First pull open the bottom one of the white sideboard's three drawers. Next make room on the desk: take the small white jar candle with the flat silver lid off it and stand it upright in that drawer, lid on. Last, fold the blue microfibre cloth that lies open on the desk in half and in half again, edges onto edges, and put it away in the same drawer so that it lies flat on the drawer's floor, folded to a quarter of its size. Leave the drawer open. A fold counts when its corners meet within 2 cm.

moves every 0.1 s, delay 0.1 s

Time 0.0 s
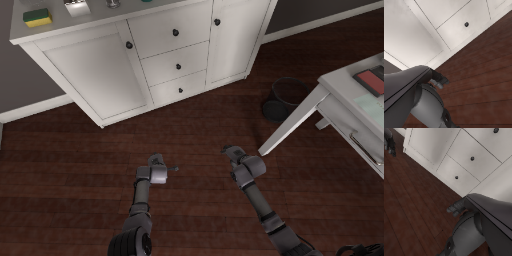C561 R550719322500600500460500592096t515488623i526605624m505606625r484606622l460602603e579654223 L458739322500600500540500408096t515512623i526395624m505394625r484394622l460398603e460640235 E476561

hold
E491497
E469490
E437481
E403470
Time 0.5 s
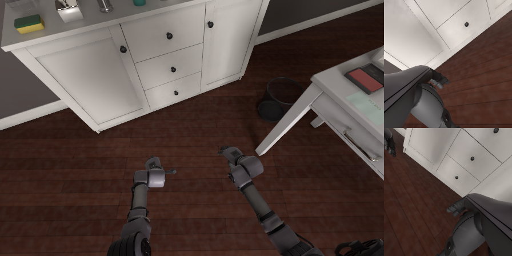C560 R544719325500600500455500589096t515488623i526605624m505606625r484606622l460602603e580654228 L453739319500600500545500411096t515512623i526395624m505394625r484394622l460398603e460640232 E473560

E376462
E358456
E353455
E362458
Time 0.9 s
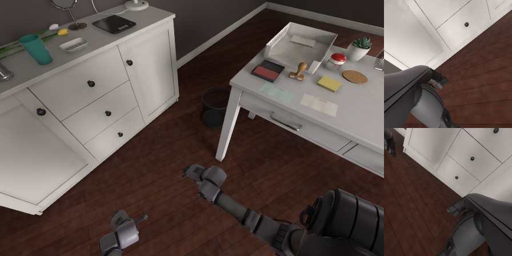C551 R495722332500600500417500556096t515488623i526605624m505606625r484606622l460602603e573657265 L418741283500600500583500444096t515512623i526395624m505394625r484394622l460398603e467643210 E444551

E384464
E417474
hold
hold
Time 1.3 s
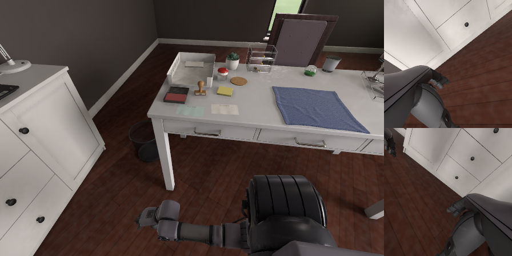C543 R453724318500600500401500515096t515488623i526605624m505606625r484606622l460602603e552659291 L404744240500600500599500485096t515512623i526395624m505394625r484394622l460398603e479645196 E418543

hold
hold
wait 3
E504501
E522507
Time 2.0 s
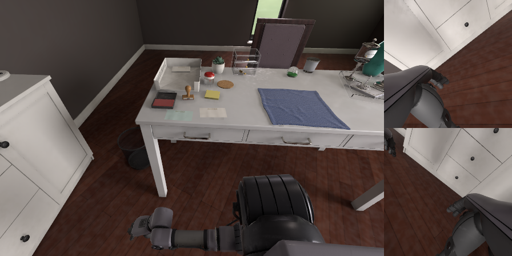C542 R446725314500600500400500507096t515488623i526605624m505606625r484606622l460602603e547660295 L403744233500600500600500493096t515512623i526395624m505394625r484394622l460398603e482645194 E414542

E551516
E587527
E618536
E640542
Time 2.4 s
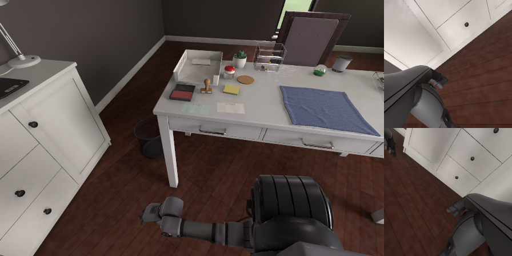C544 R456724320500600500402500518096t515488623i526605624m505606625r484606622l460602603e554659289 L404744244500600500598500482096t515512623i526395624m505394625r484394622l460398603e478645197 E420544

E650545
E647544
E631540
E606532
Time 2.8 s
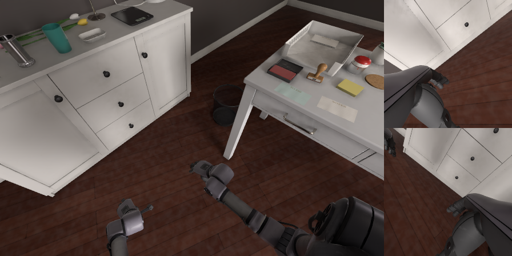C555 R519720331500600500433500574096t515488623i526605624m505606625r484606622l460602603e579656248 L432740302500600500567500426096t515512623i526395624m505394625r484394622l460398603e462641220 E458555

E571522
hold
hold
hold
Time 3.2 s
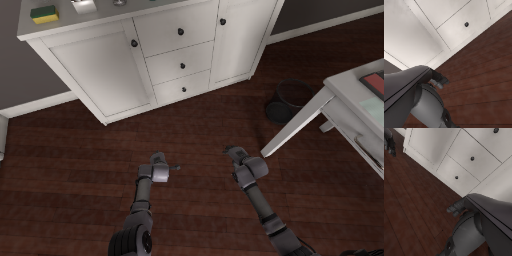C562 R553719320500600500465500594096t515488623i526605624m505606625r484606622l460602603e579654220 L462738324500600500535500406096t515512623i526395624m505394625r484394622l460398603e460639237 E479562

hold
hold
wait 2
L499500500
L496499502502499501500
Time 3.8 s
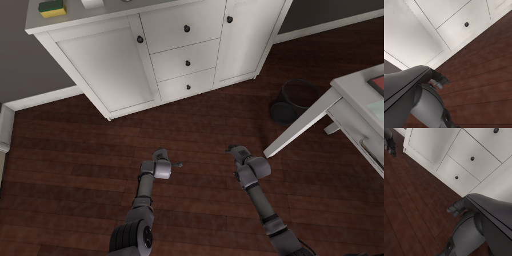C562 R555718319500600500466500594096t515488623i526605624m505606625r484606622l460602603e578654219 L464738325500600500534500406096t515512623i526395624m505394625r484394622l460398603e460639238 E480562

L491498504505498502500
L486496506509498503500
L480494507513498503500
L475491508516498504500
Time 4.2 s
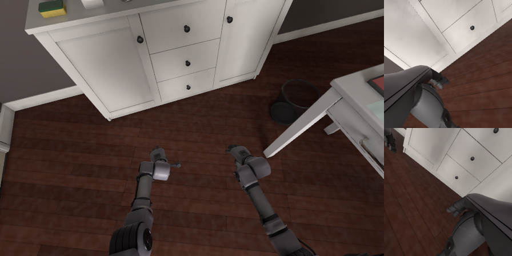C562 R555718319500600500466500594096t515488623i526605624m505606625r484606622l460602603e578654219 L459737328497600509536510407096t515512623i526395624m505394625r484394622l460398603e460641236 E480562

L473487508519499504500
L474482507521501504500
L475478503523504503500
L478475499523507502500
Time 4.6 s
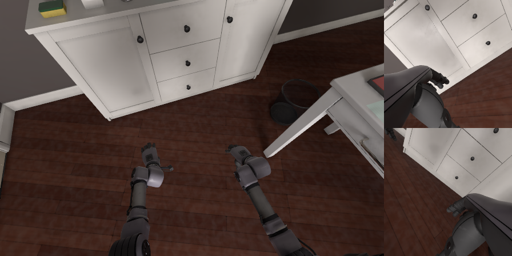C562 R555718319500600500466500594096t515488623i526605624m505606625r484606622l460602603e578654219 L448731332492593536534537414096t515512623i526395624m505394625r484394622l460398603e459645229 E480562

L483473492522512501500e498514467
L489471485520516500500
L497469479516520499500
L503460479513524499500
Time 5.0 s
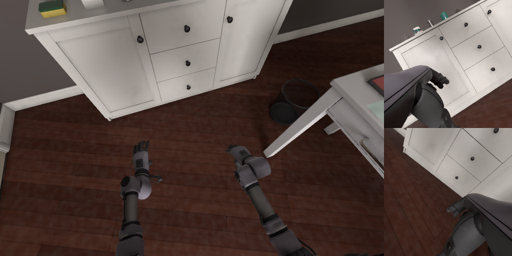C562 R555718319500600500466500594096t515488623i526605624m505606625r484606622l460602603e578654219 L443719329501578562519561423096t515512623i526395624m505394625r484394622l460398603e457651216 E480562

L506450482511527501500
L508446482507527503500
L508449476502526505500
L507457469496524506500
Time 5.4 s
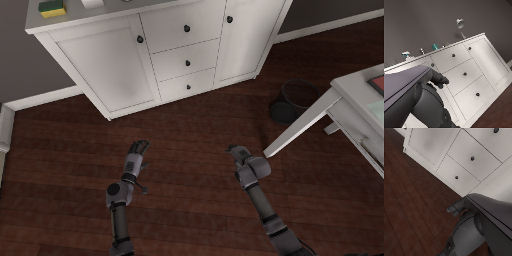C562 R555718319500600500466500594096t515488623i526605624m505606625r484606622l460602603e579654219 L446699321524570567490570430096t515512623i526395624m505394625r484394622l460398603e455654202 E480562

L504463461491522507500
L500470456487518509500
L495473454483513510500
L491475453481508511500
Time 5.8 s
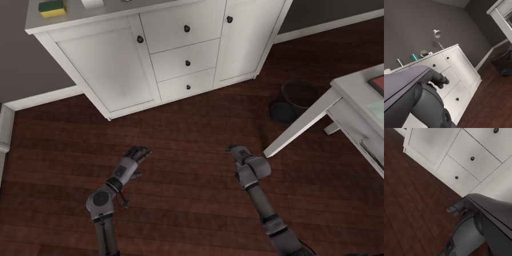C562 R555718319500600500466500594096t515488623i526605624m505606625r484606622l460602603e578654219 L447685304531582548462557428096t515512623i526395624m505394625r484394622l460398603e453655192 E480562

L487476453481504512500
L485478453481500511500
L484479456482496510500
L484479460484494510500
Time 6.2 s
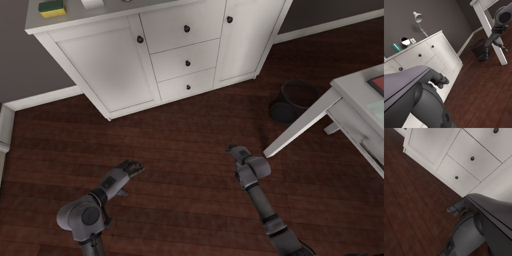C562 R555718319500600500466500594096t515488623i526605624m505606625r484606622l460602603e578654219 L441676283518596523452529417096t515512623i526395624m505394625r484394622l460398603e451655183 E480562

L485480464486493509500
L486481467488492508500
L489485473491492506500
L491487478493493505500
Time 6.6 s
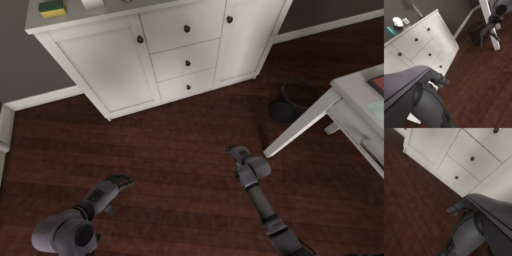C562 R555718319500600500466500594096t515488623i526605624m505606625r484606622l460602603e578654219 L435669270506600508458509410096t515512623i526395624m505394625r484394622l460398603e449654177 E480562

L494491485495495503500
L497495492497498502500
L499498497
L500499500
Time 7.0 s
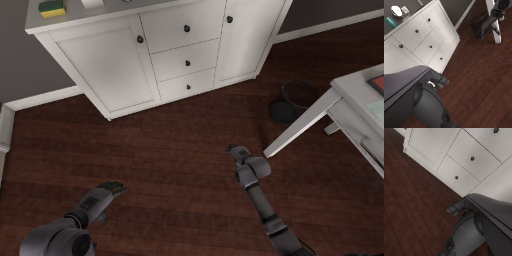C562 R555718319500600500466500594096t515488623i526605624m505606625r484606622l460602603e578654219 L432665262500600500465500406096t515512623i526395624m505394625r484394622l460398603e448653174 E480562

hold
hold
hold
R498500500500500502500
R494501499501501505500
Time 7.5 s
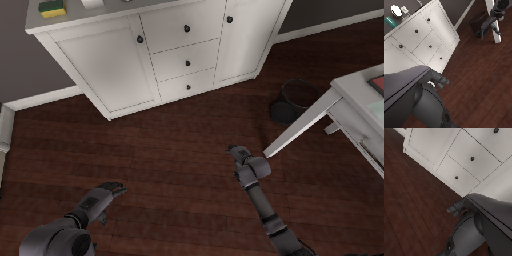C562 R555718319500600500466500594096t515488623i526605624m505606625r484606622l460602603e578654219 L432665262500600500465500406096t515512623i526395624m505394625r484394622l460398603e448654175 E480562

R489502498503502510500
R483502497505503516500
R479501496506505521500
R479498496507508526500
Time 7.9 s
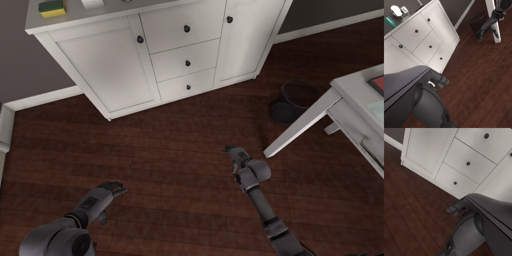C562 R549719318483598505470490595096t515488623i526605624m505606625r484606622l460602603e579653217 L432665262500600500465500406096t515512623i526395624m505394625r484394622l460398603e448654175 E480562

R481495496508512529500
R488491496509517532500
R498489496509522533500
R511490495508527532500
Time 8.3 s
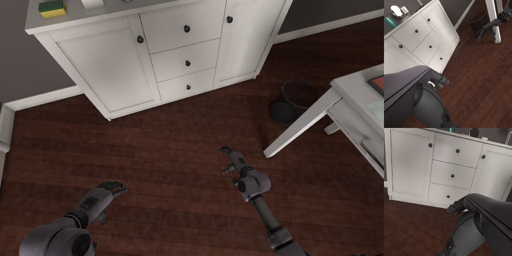C562 R541716318452585520492473596096t515488623i526605624m505606625r484606622l460602603e581652211 L432665262500600500465500406096t515512623i526395624m505394625r484394622l460398603e448654175 E480562

R524492494507532531500
R536497490505535528500
R545503485503537524500
R552509478500538521500
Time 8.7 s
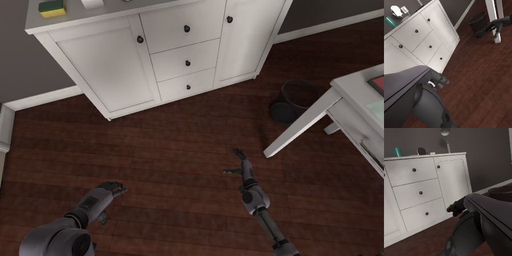C562 R552712316437553557551473581096t515488623i526606624m505606625r484606622l460602603e583650203 L432665262500600500465500406096t515512623i526395624m505394625r484394622l460398603e448654175 E480562

R555514472498538517500
R551517468496535513500
R545518465495531510500
R538517466495526507500
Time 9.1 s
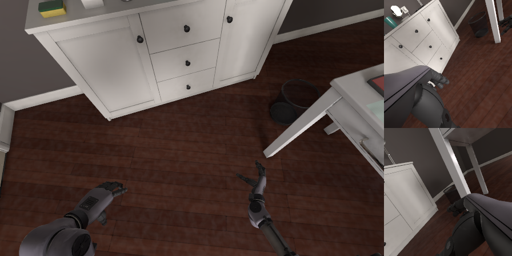C562 R572717306460543581587489548096t515488623i526606624m505606625r484606622l460602603e586647196 L432665262500600500465500406096t515512623i526395624m505394625r484394622l460398603e448653175 E480562

R529514471495521505500
R520510479496515503500
R510505489498508501500
R503502496
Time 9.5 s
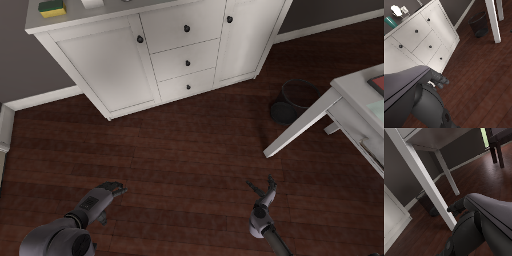C562 R586723294483546587598500519096t515488623i526606624m505606625r484606622l460602603e587645193 L432665262500600500465500406096t515512623i526395624m505394625r484394622l460398603e448653175 E480562

hold
R500500501500500500500
hold
hold
B504500501
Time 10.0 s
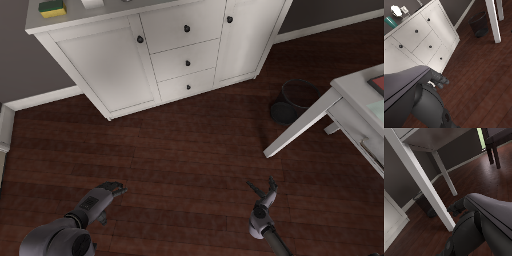C562 R587723293485547587599500517096t515488623i526606624m505606625r484606622l460602603e587645192 L432665262500600500465500406096t515512623i526395624m505394625r484394622l460398603e448654175 E480562

R499500500 B511500502
B520500503
B527501503
B535501505
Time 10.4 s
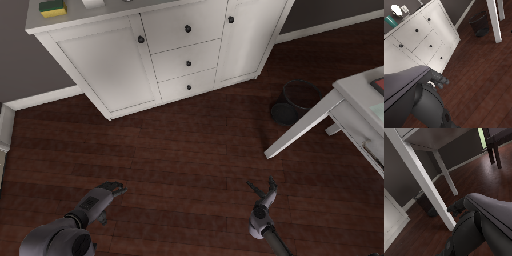C562 R587723292485547587599500517096t515488623i526606624m505606625r484606622l460602603e587645193 L432665262500600500465500406096t515512623i526395624m505394625r484394622l460398603e448653175 E480562

B541501506
B548501507
B553502507
B558502508
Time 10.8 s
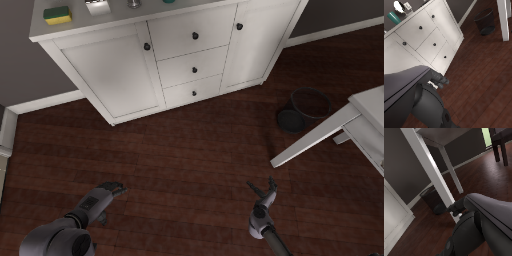C562 R587723293485547587599500517096t515488623i526606624m505606625r484606622l460602603e587645193 L432665262500600500465500406096t515512623i526395624m505394625r484394622l460398603e448653175 E480562

B563502509
B567502510
B571502510
B572502510
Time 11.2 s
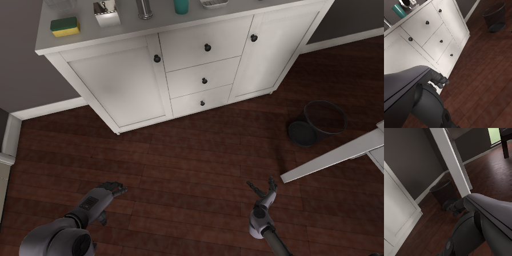C562 R587723293485547587599500517096t515488623i526606624m505606625r484606622l460602603e586645196 L432665262500600500465500406096t515512623i526395624m505394625r484394622l460398603e447653178 E480562

B576502511
B574502511
B575502511
B574502511
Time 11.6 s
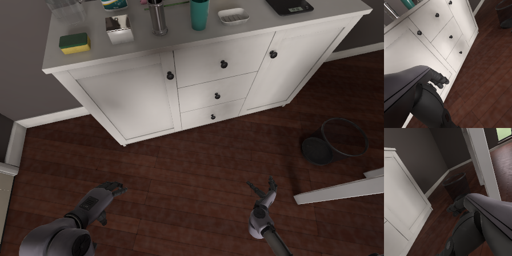C562 R587723293485547587599500517096t515488623i526605624m505606625r484606622l460602603e587645192 L432665262500600500465500406096t515512623i526395624m505394625r484394622l460398603e448654174 E480562

B572502510
B571502510
B566502509
B562502509
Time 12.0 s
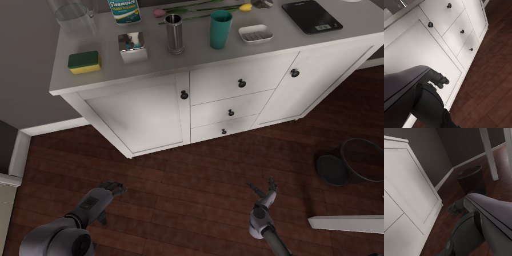C562 R587723293485547587599500517096t515488623i526606624m505606625r484606622l460602603e587645192 L432665262500600500465500406096t515512623i526395624m505394625r484394622l460398603e448654174 E480562

B559502509
B553502508
B547501507
B540501505
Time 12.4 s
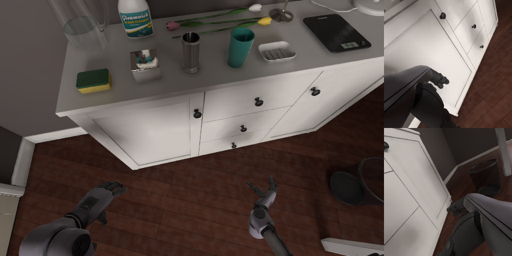C562 R587723293485547587599500517096t515488623i526605624m505606625r484606622l460602603e587645192 L432665263500600500465500406096t515512623i526395624m505394625r484394622l460398603e448654174 E480562

B533501504
B525501504
B517500503
B510500502
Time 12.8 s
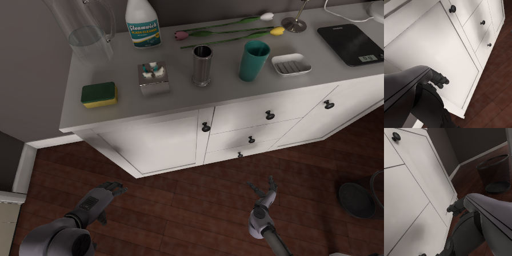C562 R587723293485547587599500517096t515488623i526605624m505606625r484606622l460602603e587645193 L432665263500600500465500406096t515512623i526395624m505394625r484394622l460398603e448654175 E480562

hold
hold
hold
hold
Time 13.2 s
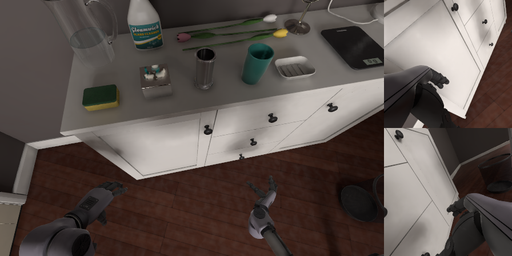C562 R587723293485547587599500517096t515488623i526605624m505606625r484606622l460602603e587645192 L432665262500600500465500406096t515512623i526395624m505394625r484394622l460398603e448654174 E480562

hold
hold
hold
hold
